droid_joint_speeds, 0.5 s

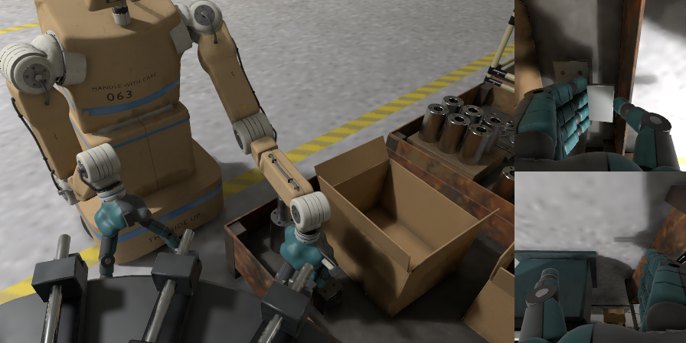R joints 30 3 138 -4 -110 -84, 552 -202 369, 47 0 -88, 0 100 0, 156, tips 0 -96 181, 43 93 184, 14 93 184, -14 93 184, -43 93 184. L joints 75 11 52 10 -96 104, 761 142 250, 0 0 -100, 0 -100 0, 45, tips 0 37 180, 43 -34 184, 14 -34 184, -14 -34 184, -43 -34 184. Torso joints 7. Camera 1175 -322 1167, -60 45 -66, 60 80 0

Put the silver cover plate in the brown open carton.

[0.00, 0.00, 0.00, 0.00, 0.00, 0.00, 0.00, 0.000, 0.000, 0.000, 0.000, 0.000, 0.000, 0.000, 0.000, 0.000, 0.000, 0.000, 0.000, 0.000, 0.000, 0.000, 0.00, 0.00, 0.03, 0.00, -0.03, 0.00, 0.80, 0.000, 0.000, 0.000, 0.000, 0.000, 0.000, 0.000, 0.000, 0.000, 0.000, 0.000, 0.000, 0.000, 0.000, 0.000, 0.000]
